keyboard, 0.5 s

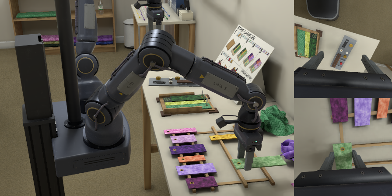R 300 695 978, 0 100 0, -13 0 99, 50. L 30 502 1764, 0 100 0, -30 0 96, 110. Base. Camera 1629, -1 43 90, 100 1 0

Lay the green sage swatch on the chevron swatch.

R> a9 r1 w83 q28 x5
